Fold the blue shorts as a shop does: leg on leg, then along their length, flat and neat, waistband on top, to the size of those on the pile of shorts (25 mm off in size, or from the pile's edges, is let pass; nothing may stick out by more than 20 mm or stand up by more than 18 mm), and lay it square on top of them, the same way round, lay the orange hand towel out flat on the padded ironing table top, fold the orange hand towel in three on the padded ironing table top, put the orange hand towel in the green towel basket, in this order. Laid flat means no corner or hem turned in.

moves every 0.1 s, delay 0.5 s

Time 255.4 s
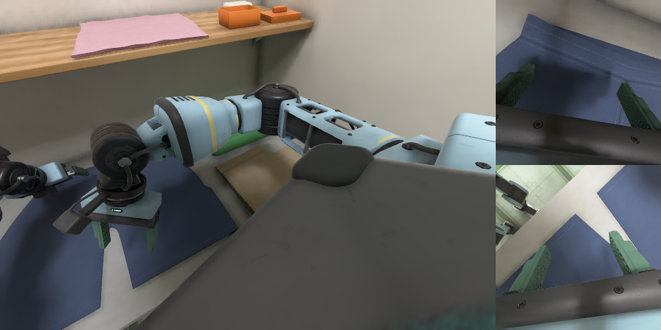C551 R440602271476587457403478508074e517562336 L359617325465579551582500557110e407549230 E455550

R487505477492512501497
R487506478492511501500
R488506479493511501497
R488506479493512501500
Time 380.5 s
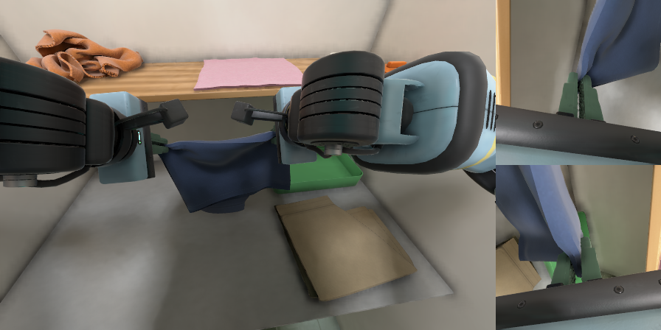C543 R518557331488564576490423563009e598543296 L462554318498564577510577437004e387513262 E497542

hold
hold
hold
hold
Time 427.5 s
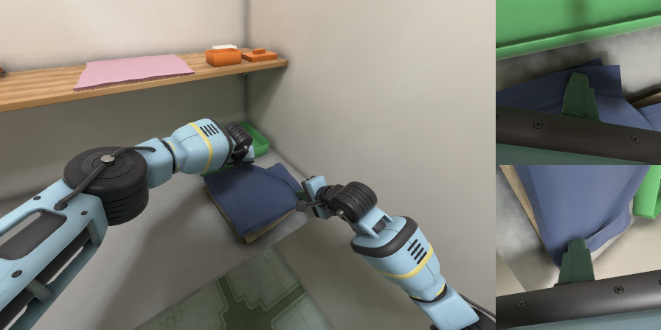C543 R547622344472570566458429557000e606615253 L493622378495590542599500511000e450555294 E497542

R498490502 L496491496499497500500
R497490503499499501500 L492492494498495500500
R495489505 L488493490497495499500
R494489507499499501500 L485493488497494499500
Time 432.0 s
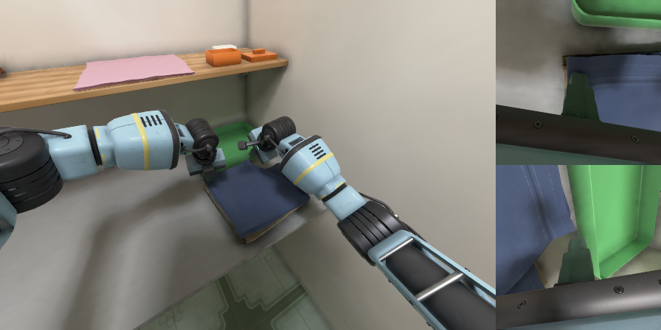C543 R507612383467579552453439564000e566588292 L469618356491597524593500536000e420547291 E497542

hold
L500502500
hold
L500503500
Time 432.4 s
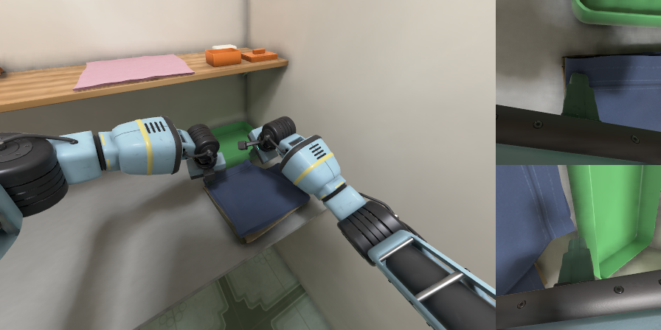C543 R507612383467579552453439564000e566588292 L469623356491597524593500536000e420549291 E497542

hold
hold
L500503499
L501503498
L502503497
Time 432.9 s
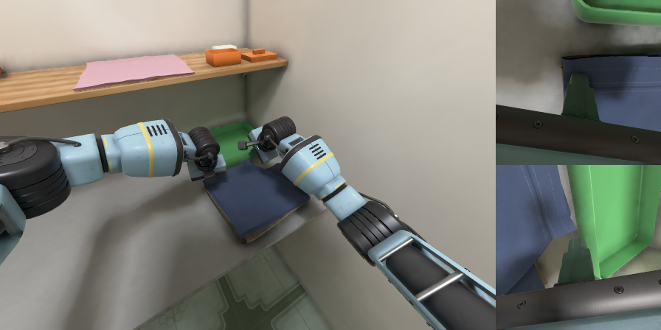C543 R507612383467579552453439564000e566588292 L469624357491597524593500536000e420550292 E497542

L502504496
L502503496
L502503495
L502504495
L502503496499500500500
hold
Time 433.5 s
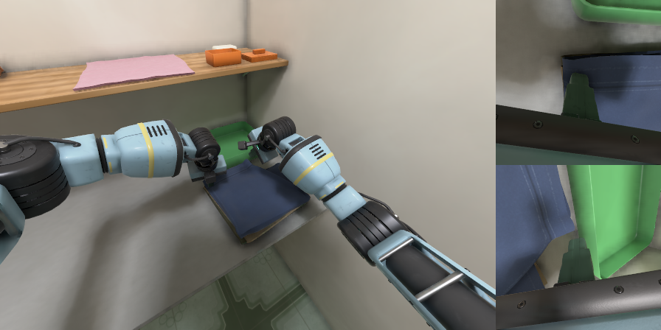C543 R507612383467579552453439564000e566588292 L469624356491596525593500536000e420550292 E497542

hold
hold
R499501501
R497503501
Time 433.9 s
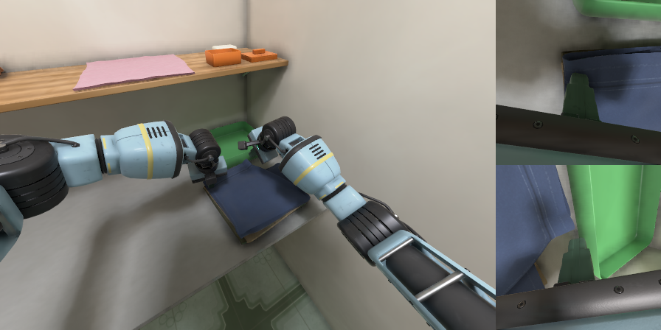C543 R507612383467579552453439564000e566588292 L470624355491596525593500536000e420549291 E497542

R496504500
R496504500
R496504501
R497504501
R497504500
R497505500
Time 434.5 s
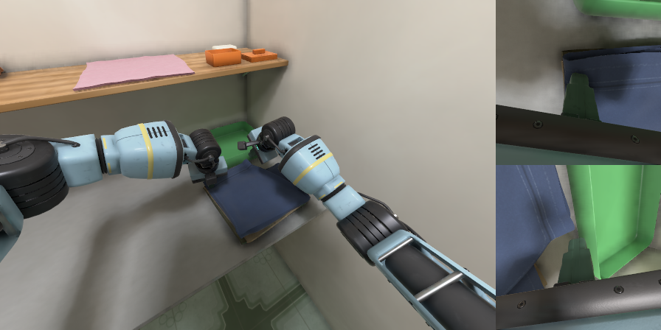C543 R506613383467579552453439564000e565588292 L470624354491596525593500536000e420549291 E497542

R497506501e501499501
R499506501e503498501
R501505501e502499500
R500505501e501500500
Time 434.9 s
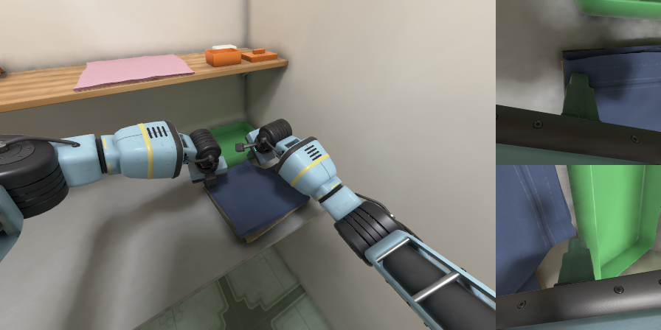C543 R505614383467579552453439564000e564588292 L470624354491596525593500536000e420549291 E497542

R500507501e501501500
R501505501e501501500
R501505501e501501499
R502506501
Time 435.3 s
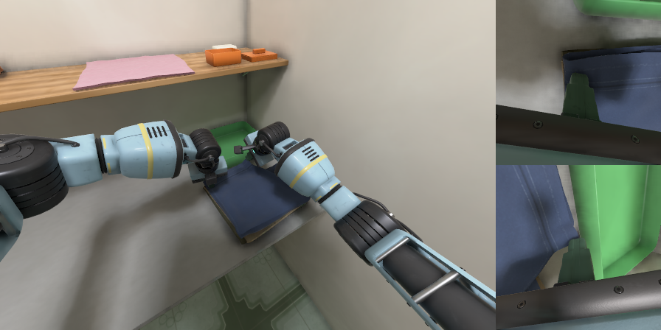C543 R504616383468579552453439564000e564588292 L470624354491596525593500536000e420549291 E497542

R502506501
R502505501
R501506501
R501506501
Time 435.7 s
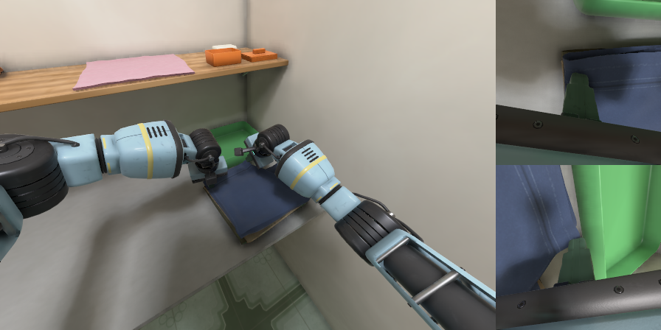C543 R504619384467579552453439564000e564588292 L470624354491596525593500536000e420549291 E497542

R500506501
R500505501
R501506500
R501506500
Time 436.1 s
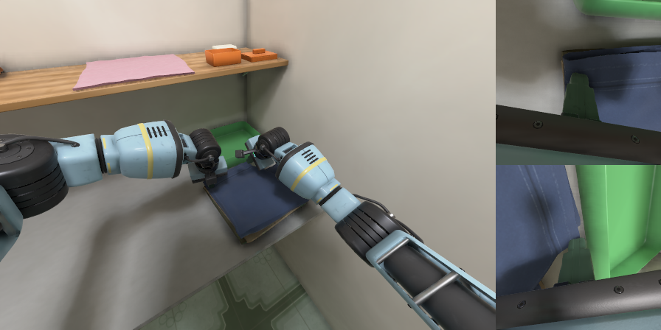C543 R505621384467579552453439564000e564589292 L470624354491596525593500536000e420549291 E497542

R501506501
R501507501
R501509500
R500501501500500500500 L500501501500500500500
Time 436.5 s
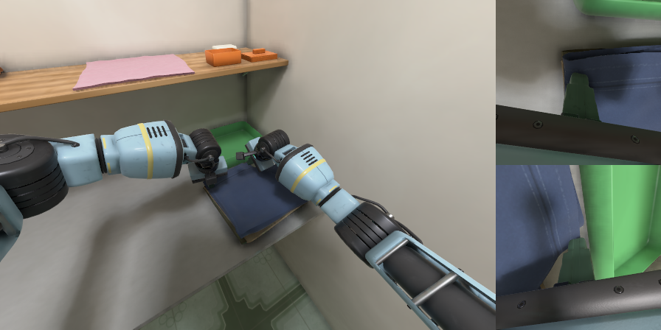C543 R505623384467579552453439564000e564589292 L470624354491596525593500536000e420549291 E497542

hold
hold
R500501500
L500501500
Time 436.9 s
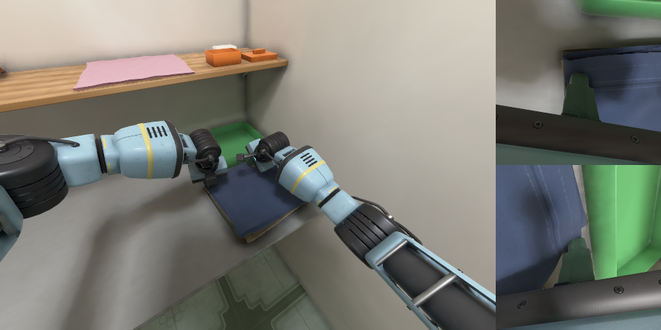C543 R505625385467578553453438563000e564590292 L470624354491596525593500536000e420549292 E497542

hold
hold
R500500500
R501497500
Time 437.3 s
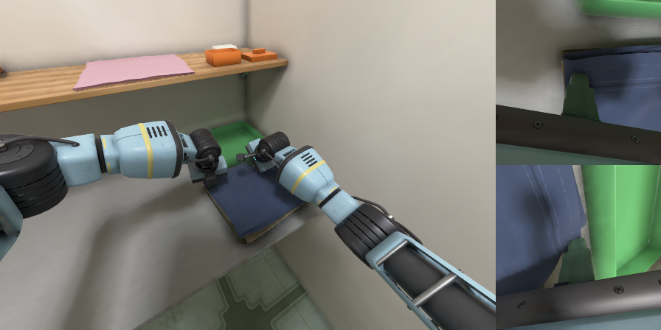C543 R505624385467578553453438563000e564589292 L470624354491596525593500536000e420549291 E497542

R502494500
R503491500499500500500
R503488500
R504485500
R506484499500500499500
R507483497
R508485497
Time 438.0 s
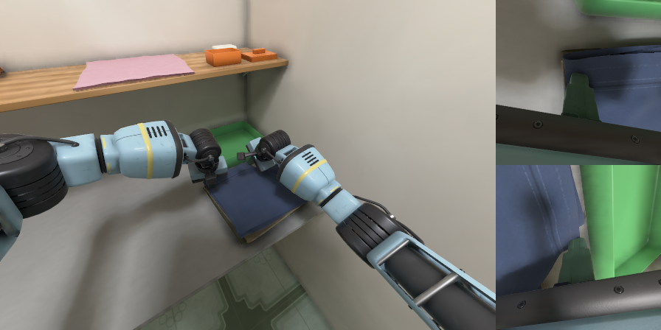C543 R506622384467579552453439564000e565589292 L470624354491596525593500536000e420549291 E497542

R508486497
R504491498
R502497500
hold
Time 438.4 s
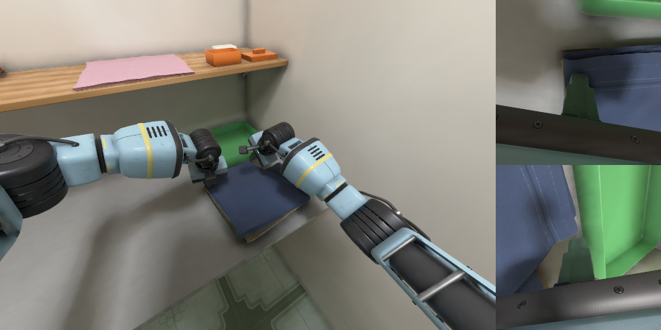C543 R508615384468579552453439564000e568587293 L470624354491596525593500536000e420549291 E497542

hold
L500497500
L500493500
L500491500
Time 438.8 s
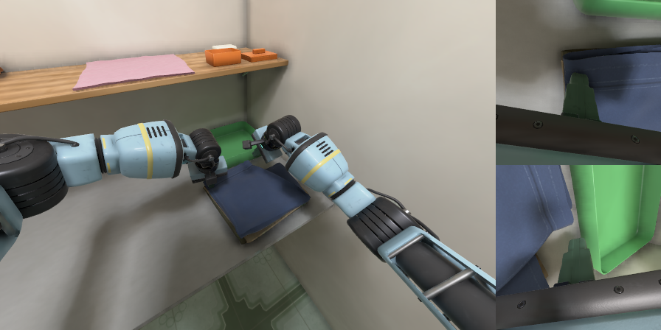C543 R510611383468579552453439564000e571586293 L470624354491596525593500536000e420549291 E497542

L501490499500500500510
L501489498500500500506
L503489497500500500513
L507489493499499500500
L513488488499498500514
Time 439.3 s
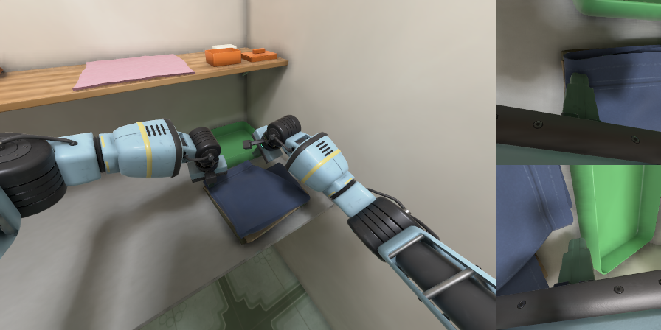C543 R510611383468579552453439564000e571586293 L470622354491596525593500536000e419548291 E497542

L520488482499497500500
L526489478498496499511
L529491475498496499500
L530493473498496500507
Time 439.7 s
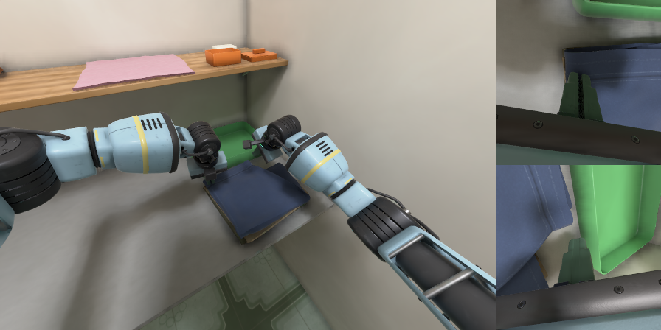C543 R510611383468579552453439564000e571586293 L471617353491596525593500536013e419545291 E497542

L528496474498496500500
L525499476499496499504
L524502476499497499500
L523504476499497500504
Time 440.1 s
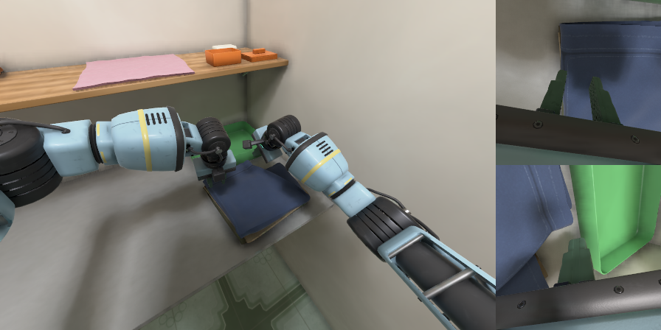C543 R510611383468579552453439564000e571586293 L481612345491597522591500541035e423542292 E497542

L521506478499497500500e517499502
L520508479499498500503
L518508481499498500500
L517509482500498500503
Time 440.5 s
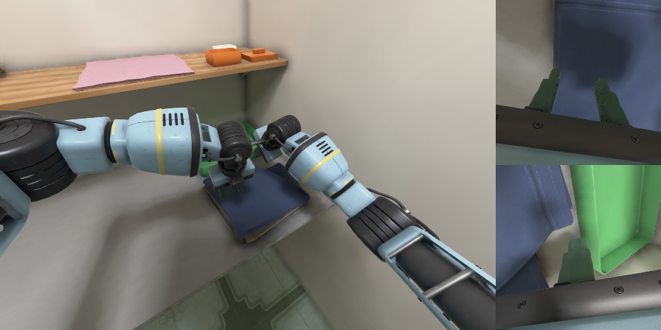C543 R510611383468579552453439564000e570586293 L492611334490597520589499546046e429541293 E497542

L516509484500498499500
L513508486
L508505491
hold
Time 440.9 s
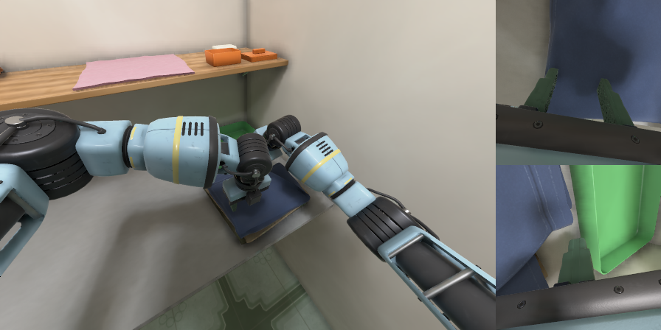C543 R510611383468579552453439564000e570586293 L502614324489598518587500550053e436542294 E497542

L500500500
hold
L500501500
L500505500
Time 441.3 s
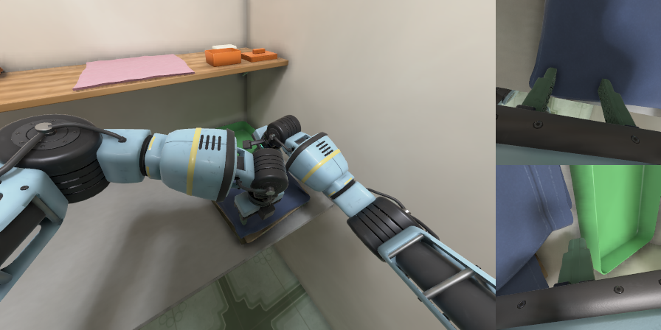C543 R510611383468579552453439564000e570586293 L508617317490598518586500552056e441544294 E497542

L500510500
L500512499
L500512498
L501512498
L501512498
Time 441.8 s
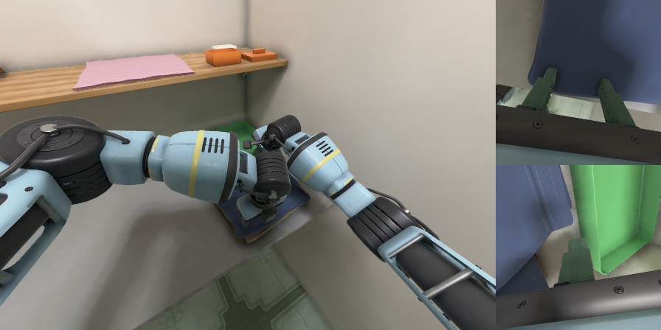C543 R510611383468579552453439564000e570586293 L509618317490598518586500552056e441544294 E497542

L501510499
L501509498
L501507498
L500506499
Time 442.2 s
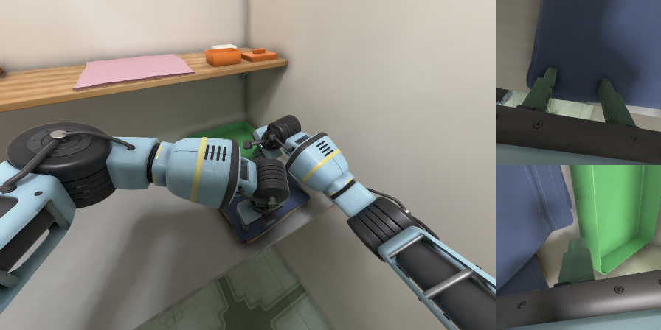C543 R510611383468579552453439564000e570586293 L509623317490598518586500552056e442547294 E497542

L500505499
hold
hold
hold
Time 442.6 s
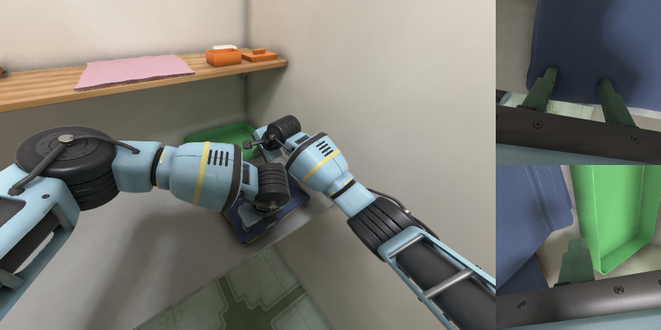C543 R510611383468579552453439564000e571586294 L509624317489598518586500552056e442548295 E497542

L501505498
hold
L502505497
R500500500 L503505497
L503505497
L502504497
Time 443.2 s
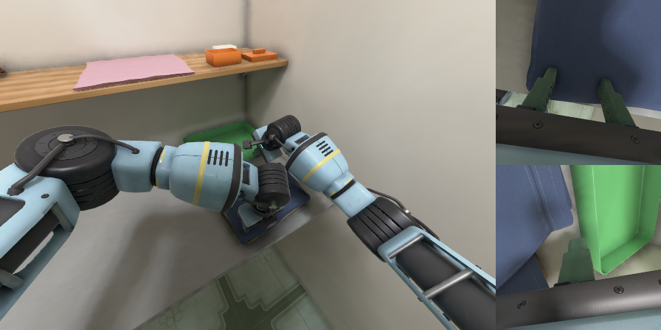C543 R510611383468579552453439564000e571586293 L509624316489598518586500552056e442548294 E497542

L502505497
L503505497
hold
hold
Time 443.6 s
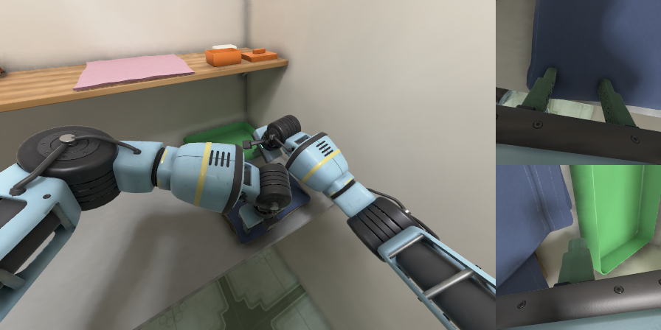C543 R510611383468579552453439564000e571586293 L510624316489598518586500552056e443548294 E497542

hold
L501505498
hold
hold
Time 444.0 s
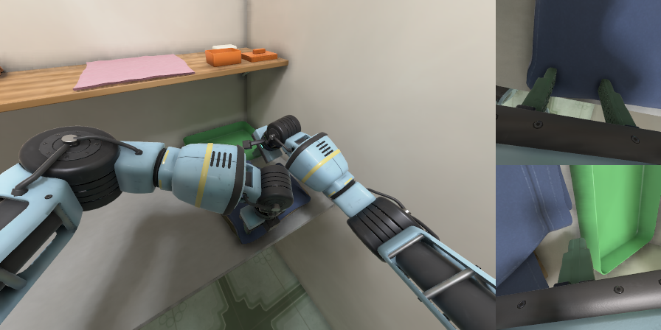C543 R510611383468579552453439564000e571586293 L510624315489598518586500552056e443548294 E497542

L501499499499500500500
L501498499
L501495499
L500490499
L499485500
L498483500
L495481501501499500500
L491479501
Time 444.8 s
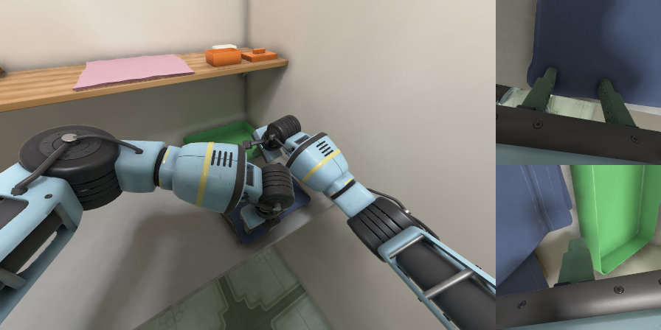C543 R510611383468579552453439564000e571586293 L510623315489598518586501552056e443547294 E497542

L488479501501500501500
L486480502
L487482501
L488484501
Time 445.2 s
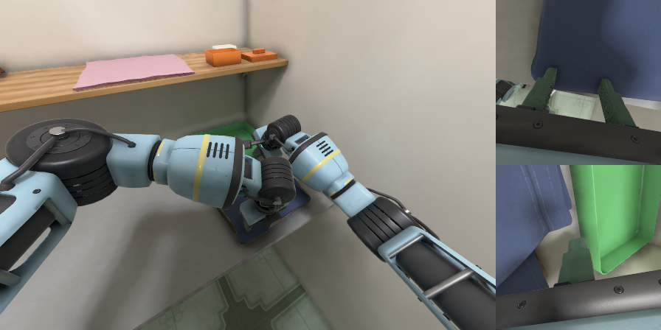C543 R510611383468579552453439564000e571586293 L510616315489598518585500552056e441543294 E497542

L493491500
hold
L500500500
hold
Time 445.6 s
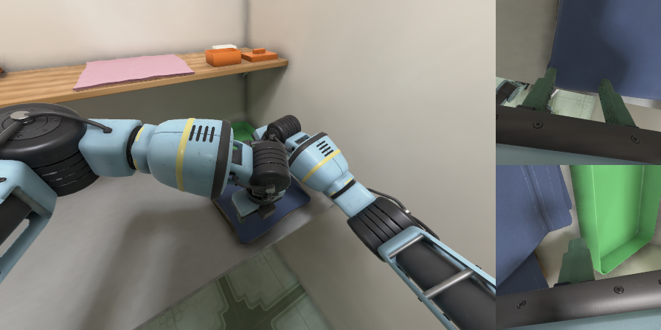C543 R510611383468579552453439564000e571586293 L504607315488597519585500552056e435537293 E497542

L499500501501500500497
R501499500500500501500 L496499506
R503499500501500501500 L493498511501499500494
R504499500502500501500 L491498515501499499500
R504499500 L490498517501499499496
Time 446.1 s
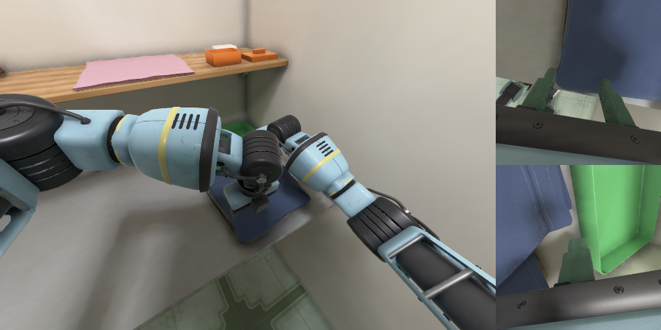C543 R510611383468579552453439564000e570586293 L502604315488597519585500552056e433536293 E497542

R504498500501500502500 L489498518502500499500
R504498500502500502500 L488498519502500499495
R505498500502500502500 L487499520502499499500
R505497500502499502500 L488499521502499499495
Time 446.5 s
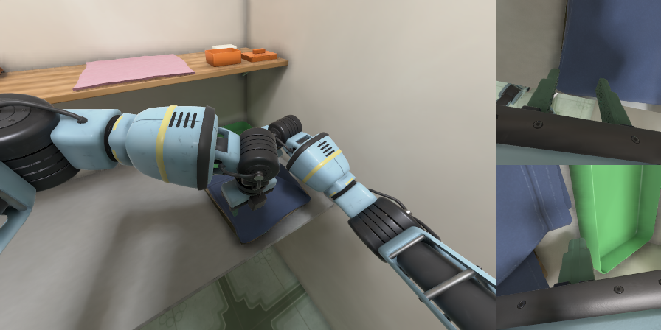C543 R511611383467578553453438563000e572587293 L500603318488597521585499553050e431536293 E497542

R506498500502499502500 L487499523502499499500e492498498
R506498499502500502500 L486499524502499499494
R505498499502500502500 L486499524502499499500
R505498500502499502500 L486501524502499498500
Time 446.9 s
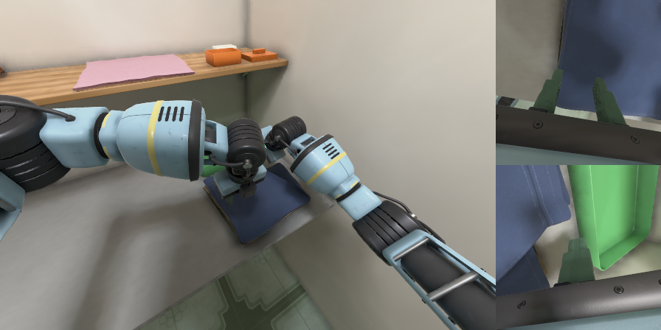C543 R513610383465576555455435561000e575588292 L495602327489597523584497553041e427536292 E497542

R506497500502499502500 L487501524503499498500
R506497500502500502500 L488502525503499498495
R506498500502500503500 L491504525
R506498500502500503500 L492506527502500498497
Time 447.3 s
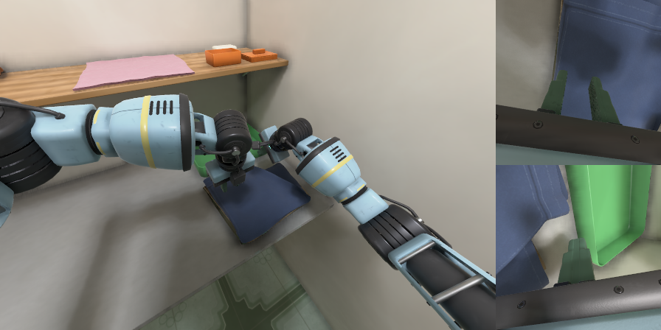C543 R515609383462573557457432559000e578590290 L489602337491596525584494555030e424537292 E497542

R506498500502499502500 L494507527502500498500
R505497499503499502500 L495508526502500498500
R506497500 L497509525502500498500
R506498500502500502500 L497510525502499499496
